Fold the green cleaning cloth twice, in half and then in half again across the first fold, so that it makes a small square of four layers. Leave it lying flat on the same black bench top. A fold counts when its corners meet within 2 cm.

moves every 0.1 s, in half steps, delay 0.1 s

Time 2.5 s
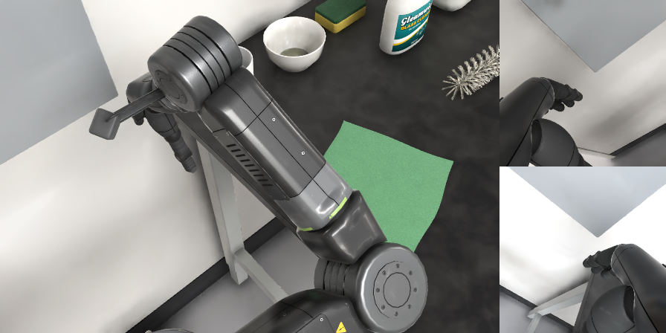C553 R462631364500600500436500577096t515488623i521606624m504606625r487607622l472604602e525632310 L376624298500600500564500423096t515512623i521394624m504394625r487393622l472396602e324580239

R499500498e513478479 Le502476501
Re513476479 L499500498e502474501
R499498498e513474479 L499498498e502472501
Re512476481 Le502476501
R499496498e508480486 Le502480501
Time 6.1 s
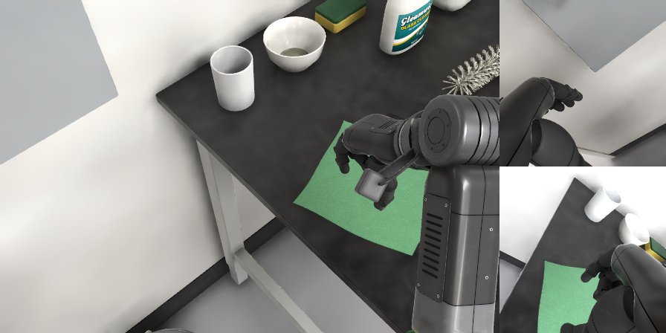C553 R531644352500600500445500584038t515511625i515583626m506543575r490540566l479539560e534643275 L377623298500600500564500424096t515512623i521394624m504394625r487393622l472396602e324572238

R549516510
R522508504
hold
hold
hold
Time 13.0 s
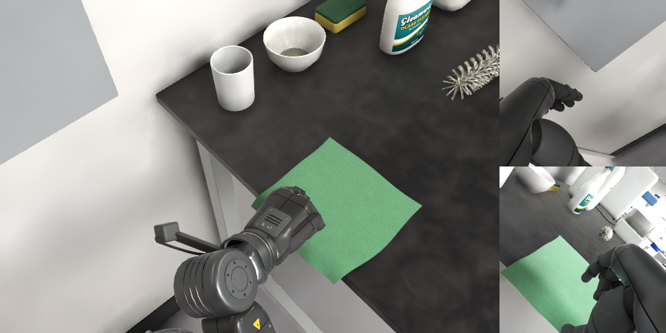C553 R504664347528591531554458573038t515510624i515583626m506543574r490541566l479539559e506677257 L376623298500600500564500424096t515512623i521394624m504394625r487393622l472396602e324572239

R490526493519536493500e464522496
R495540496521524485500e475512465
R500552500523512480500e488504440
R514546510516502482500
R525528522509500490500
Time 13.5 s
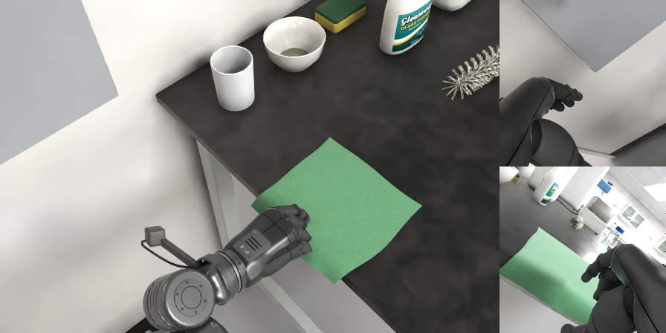C553 R503672346543582537563443554038t515510624i515583626m506543574r490541566l479539559e501680251 L376623298500600500564500424096t515512623i521394624m504394625r487393622l472396602e324572239

R531510528
R526500526501498498500
R516496517
R505496506
hold
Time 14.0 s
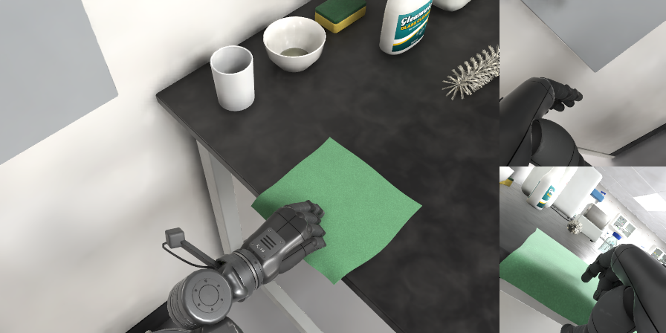C553 R510676351546579540560439552038t515510624i515583626m506543574r490541566l479539559e503679250 L377623298500600500564500424096t515512623i521394624m504394625r487393622l472396602e324572239

hold
hold
R501498502
R505498506
R505492506
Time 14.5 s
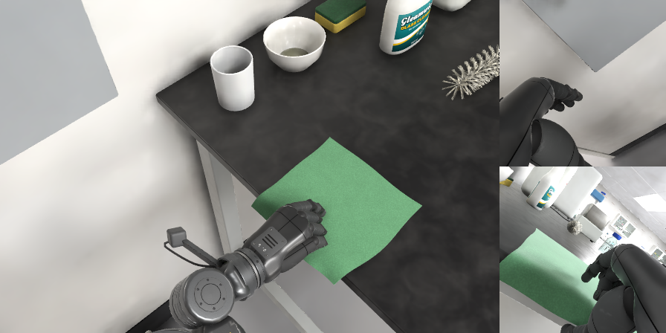C553 R511676352546579540559438552038t515510624i515583626m506543574r490541566l479539559e504679251 L376623298500600500564500424096t515512623i521394624m504394625r487393622l472396602e324572239

R501484502
R498478499e507496511
R495474496e507496512
R493474496e505498512
R491476495e501500511
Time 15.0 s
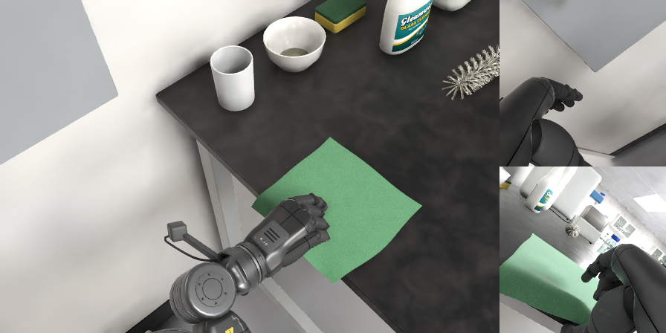C553 R511672352546579540559438552038t515510624i515583626m506543574r490541566l479539559e505678252 L377623298500600500564500424096t515512623i521394624m504394625r487393622l472396602e324572239

R493484496e500500506
Re501498502
hold
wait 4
R495498496t500507500i500495500
R491498495
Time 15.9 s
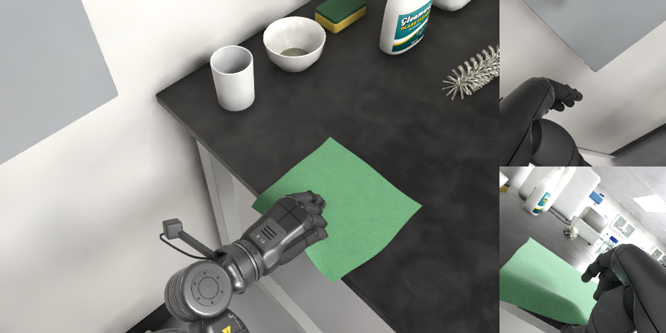C553 R510669351546579540559438552038t515510624i515583626m506543574r490541566l479539559e505678253 L376623298500600500564500424096t515512623i521394624m504394625r487393622l472396602e324572239

R492496493
R491494495t500504500i500495500
R493492496t500503500i500495500
R493492496t500503500i500494500
R495492496t500504500i500494500
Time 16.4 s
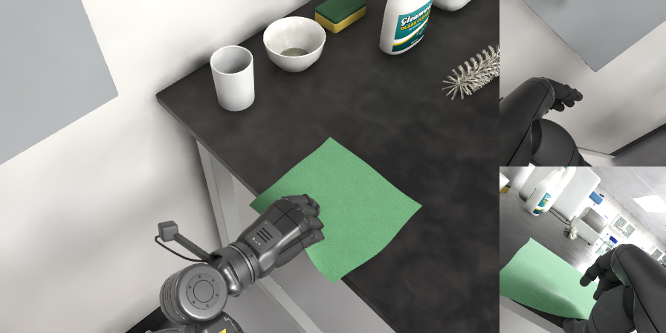C553 R508669350546579541559438552026t515518624i515576626m506543574r490541566l479539559e504678253 L376623298500600500564500424096t515512623i521394624m504394625r487393622l472396602e324572239

R495492496t500504500i500494500
R495492496t500504500i500494500
R497490497t500504500i500494500
R496488499t500504500i500493500
R498488499t500505500i500493500
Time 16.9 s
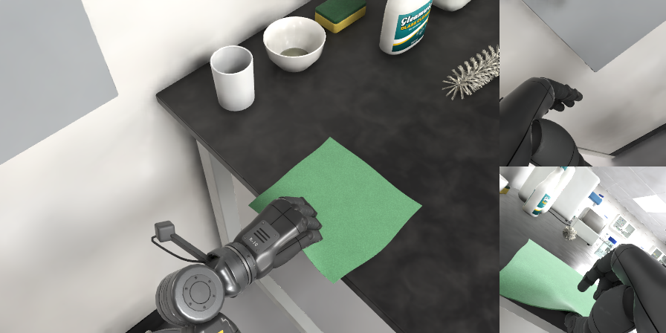C553 R508667349546579540559438552015t515524624i515566626m506543574r490541566l479539559e504678254 L376623298500600500564500424096t515512623i521394624m504394625r487393622l472396602e324572239

Rt500505500i501493500
R498494499t500505500i501493500
Rt500505500i501493500
R498494499t500505500i501493500
R498496499t500505500i501493499
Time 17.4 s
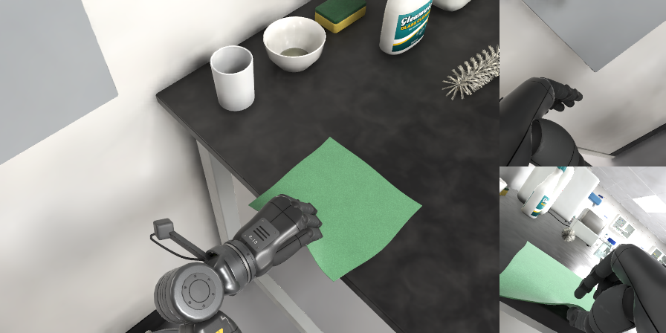C553 R508666349546579540559438552004t515531625i516556626m506543574r490541566l479539559e504678255 L377623298500600500564500424096t515512623i521394624m504394625r487393622l472396602e324572239

R496498499t500505500i501493498
Rt500505500
Rt500506500
Rt500507499
Rt501507498i501495498
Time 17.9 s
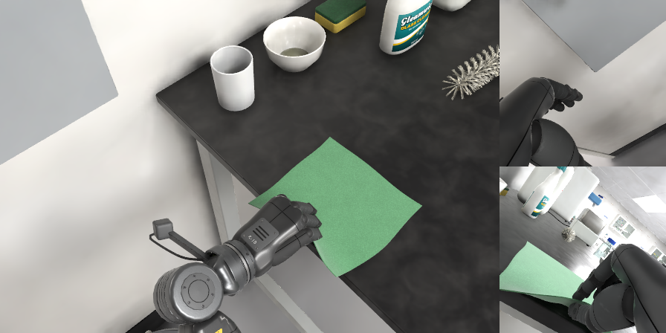C553 R507666349546579540559438552000t515536625i517552626m506543574r490541566l479539559e504679255 L376623298500600500564500424096t515512623i521394624m504394625r487393622l472396602e324572239

Rt501514495i502487495m500500498r500500498l500500498
Rt502520492i503481492m500500497r500500497
Ri504481492m500500497l501500497
Ri503481492m500500497r500500497
Rm500500497r500500497l501501498
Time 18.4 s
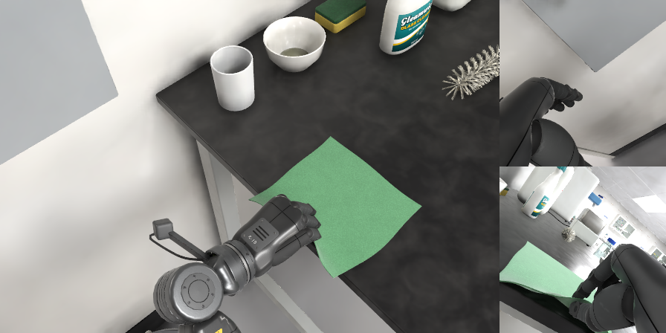C553 R507666349546579540559438552000t514538625i517550625m506543571r490541563l479539557e504679255 L376623298500600500564500424096t515512623i521394624m504394625r487393622l472396602e324572239

Rm500500497l500500498
Rm500500497r499500497l500500498
Rm500500497l500500498
Rm500500497r500501497l500501498
R501494502491502510500l500501498
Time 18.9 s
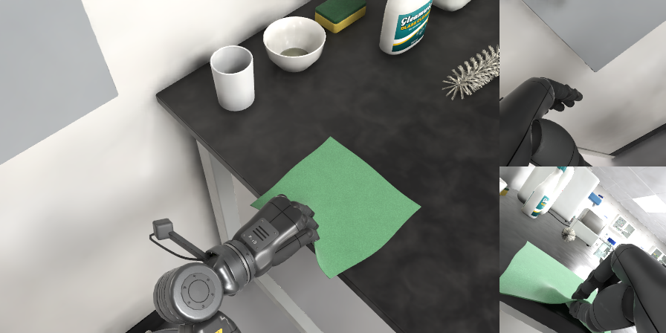C553 R508666349546579540559438552000t515538625i518550625m506543566r490541559l479540553e504679255 L376623298500600500564500424096t515512623i521394624m504394625r487393622l472396602e324572239

R505490506482502520500m500501498r500501498l500501498e500500544
R506486508475500528500r500501499e500498563
R507486511473498529500m500501499l500501499e500496571
R507486511472500531500r499501499e496494576
R509486511472500531500
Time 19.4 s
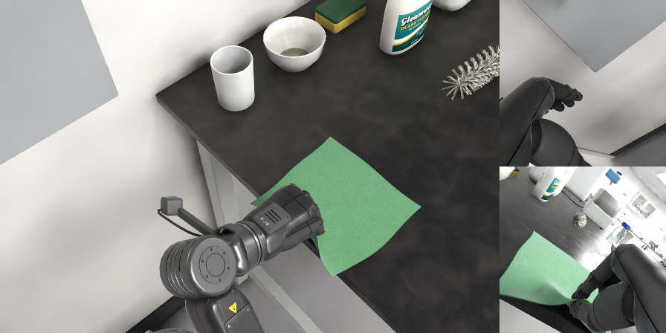C553 R509665350533590528568457559000t515538625i518550625m506544563r490542556l478541551e504678265 L377623298500600500564500424096t515512623i521394624m504394625r487393622l472396602e324572239

R508488509478500527500
R507492506484500518500r500501500
R503494503488500513500
R507492504491500510500e470506539
R507492504491502510500e393532564
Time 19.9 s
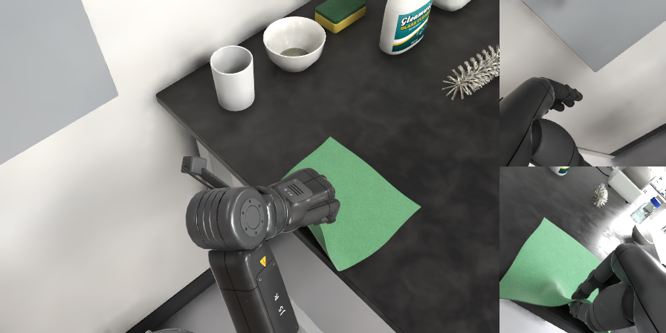C553 R510663352513598512574482564000t514538625i518550625m506545563r490543556l478542551e503676278 L376623298500600500564500424096t515512623i521394624m504394625r487393622l472396602e324572239

R507496506485502514500e328532595
R503498509482500520500e305502622
R505496510479500521500e335462627
R511498512476500524500e369430626
R517496513471500527500e409408617
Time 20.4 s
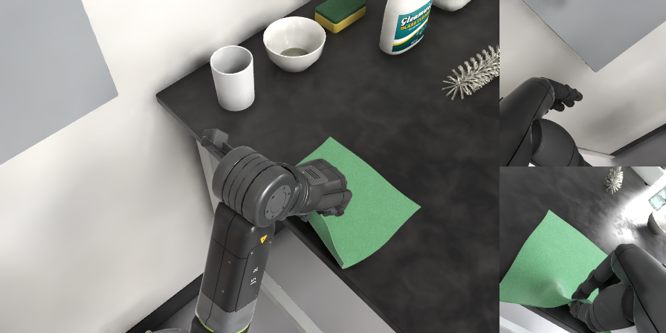C553 R512662353497600499576503565000t514539624i518550625m506545563r490543556l478542551e464674308 L376623298500600500564500424096t515512623i521394624m504394625r487393622l472396602e324572239

R520498516470500531500e444396606
R522498517470500531500e473398590
R525500520470500531500e499404575
R529502523471500529500e519408562
R533506529473500529500e535410552
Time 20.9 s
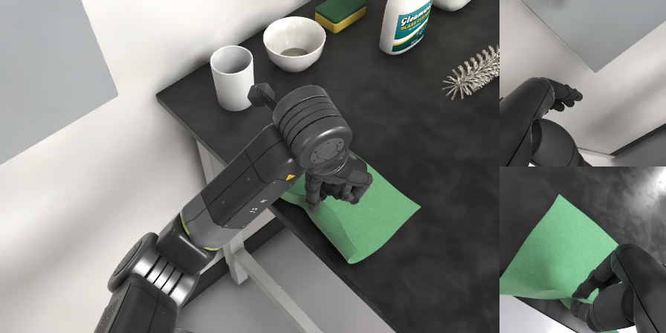C553 R516663357470592475570539560000t514539624i518550625m506545563r490543556l478542551e458650329 L376623298500600500564500424096t515512623i521394624m504394625r487393622l472396602e324572239

R540510533475502528500e547410545
R545516538479502523500e554414537
R548522541485500516500e557422527
R548522543493500508500e555430518
R550518544e557438511
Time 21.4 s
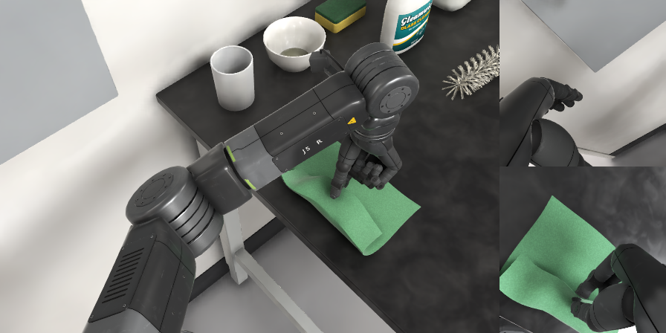C553 R526666366452578459559563551000t514539624i518550625m506545563r490543556l478542551e471630337 L376623298500600500564500424096t515512623i521394624m504394625r487393622l472396602e324572238

R550510544e564450502
R548504543501500498500
R542502535
R533500529
R518498516
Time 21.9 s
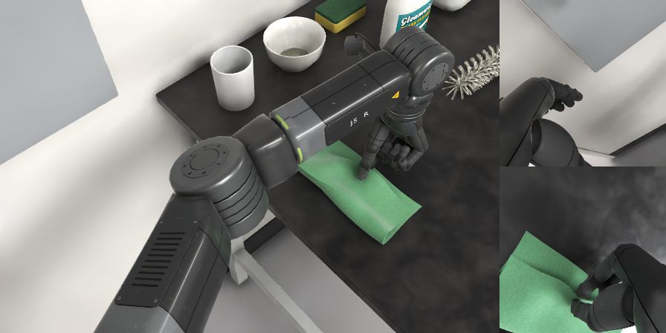C553 R536669375452577458558564550000t514539624i518550625m506545563r490543556l478542551e484622336 L376623298500600500564500424096t515512623i521394624m504394625r487393622l472396602e323572238

R507496504
hold
hold
hold
hold
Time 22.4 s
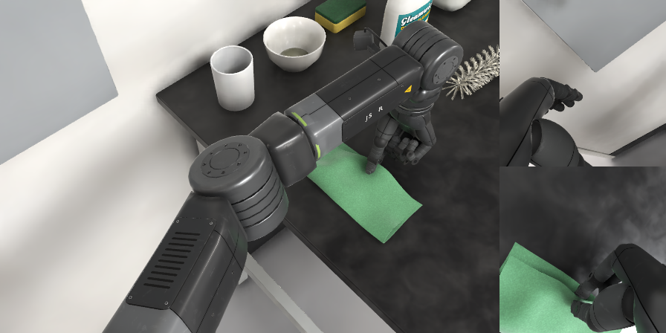C553 R539669377452578459559563551000t514539624i518550625m506545563r490543556l478542551e489620335 L376623298500600500564500424096t515512623i521394624m504394625r487393622l472396602e323572238

hold
R501496496
R501496496
R501496496
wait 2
R502498501500506500500
R506498502500510500500
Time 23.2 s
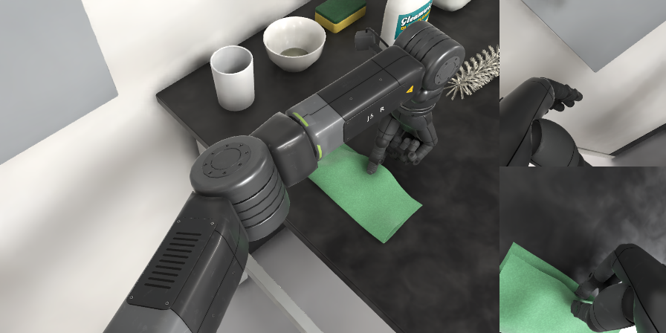C553 R539669377452578459559563550000t514539624i518550625m506545563r490543556l478542551e489620335 L376623298500600500564500424096t515512623i521394624m504394625r487393622l472396602e323572238

R506496502
hold
hold
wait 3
R497498497
hold
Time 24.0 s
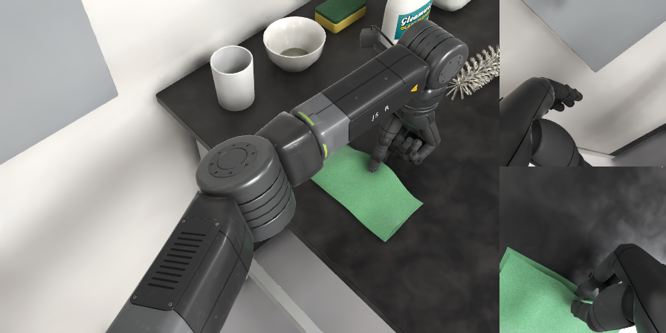C553 R540669378450578461561563548000t514539624i518550625m506545563r490543556l478542551e491620334 L376623298500600500564500424096t515512623i521394624m504394625r487393622l472396602e323572238

hold
hold
R499494498t503515494i502485493l500500501
R499490498t502504498i499498498m500499504r500500503
R501488498t502490500i499513500m500500506r500496506l501499504
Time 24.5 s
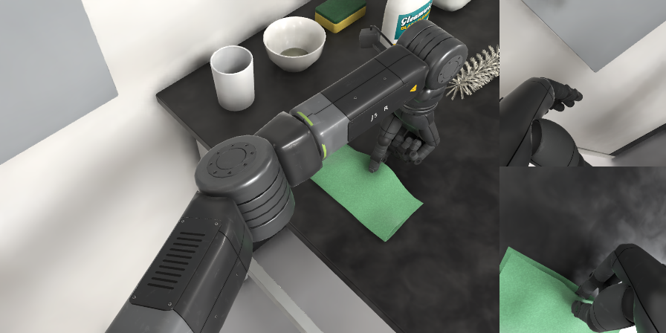C553 R540668378450578461561563548000t513540624i516552626m506544564r490543557l478542552e490620334 L376623298500600500564500424096t515512623i521394624m504394625r487393622l472396602e323572238

R502488501t502485501i498517500m500498507r500497509l501498505
R505486504t502484501i499517500m500498505
R510484507t500492500i499509500m500499504
R515478513t500498500i500502500l500500502
R519474514502498501500m500501502
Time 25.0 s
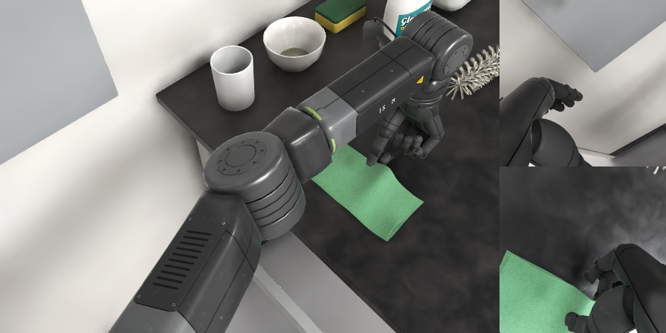C553 R542665380451578461561563548018t515524624i515570625m506542573r490540566l478540557e496616333 L376623298500600500564500424096t515512623i521394624m504394625r487393622l472396602e323572238

R512468508506488500500l500500502
R502466499513476498500
R494466492517468499500
R491470487518464497500l501499501
R492474483517464499500
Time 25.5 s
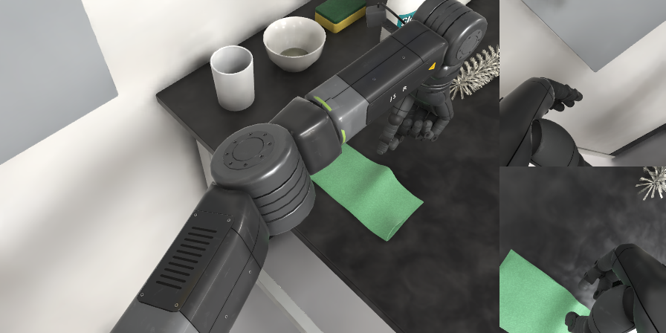C553 R544659380458581460553558562017t515524624i515570625m506543574r490540566l478540559e496613333 L376623298500600500564500424096t515512623i521394624m504394625r487393622l472396602e323572238

R491476481519462499500
R492476477519462499500
R490476476517464499500e471500508
R489478474517464499500e472494509
R488480471517464499500
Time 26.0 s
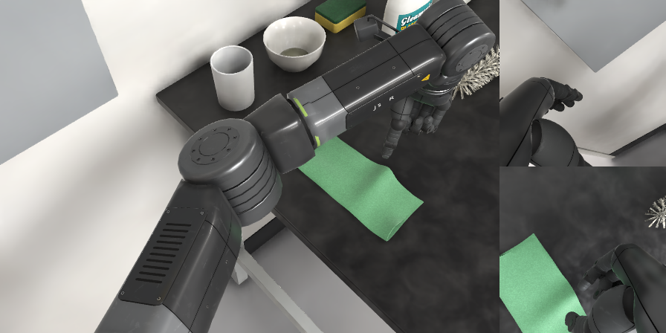C553 R543654376471588462531546583017t515524624i515570625m506543574r490540566l479539560e487615336 L376623298500600500564500424096t515512623i521394624m504394625r487393622l472396602e324572238

R488480469517462499500
R489480467518462497500
R489482466517462499500e482490503
R489484466517464499500e484480504
R489486466517464499500e484468504
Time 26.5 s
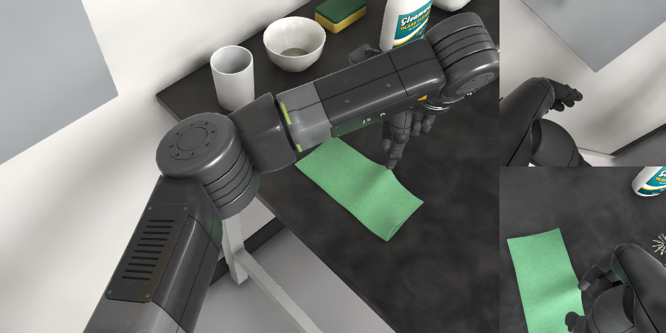C553 R541650369485594470500531595017t515524624i515570625m506543574r490540566l479539560e480612338 L376623298500600500564500424096t515512623i521394624m504394625r487393622l472396602e324572238

R490486464517464499500e487466502
R488488463517462499500e491466502
R490488462517462499500e498466499
R492488462517462499500e501468498
R494490463517464499500e509466497
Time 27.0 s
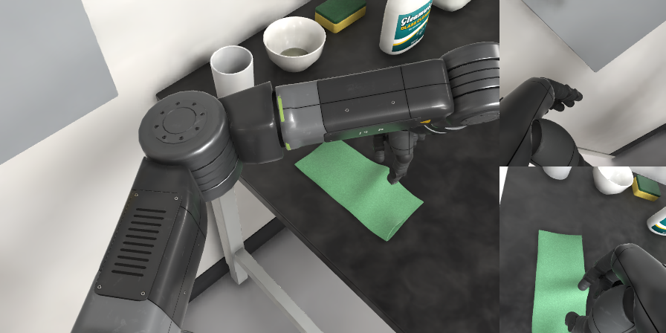C553 R539648361494598480474518595017t515524624i515570625m506543574r490540566l479539560e477606339 L376623298500600500564500424096t515512623i521394624m504394625r487393622l472396602e324572238

R494492465517462499500e512462495
R495492467517464499500e510460495
R495494469517466499500e515462492
R498494472515468498500e519466491
R499496477513472500500e522466490
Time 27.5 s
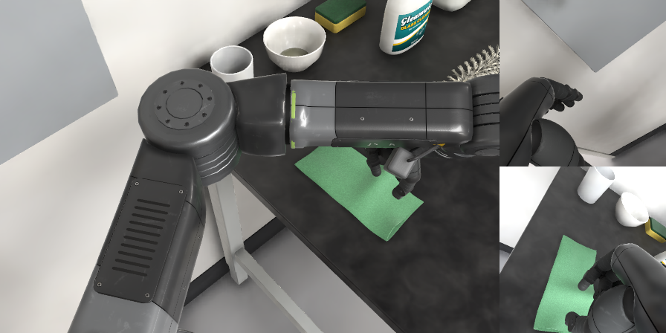C553 R538647354500600495445504583017t515524624i515570625m506543574r490540566l479539560e479595337 L376623298500600500564500424096t515512623i521394624m504394625r487393622l472396602e324572238

R499498481511478499500e515468490
R499498489506486500500e515478492
hold
hold
hold
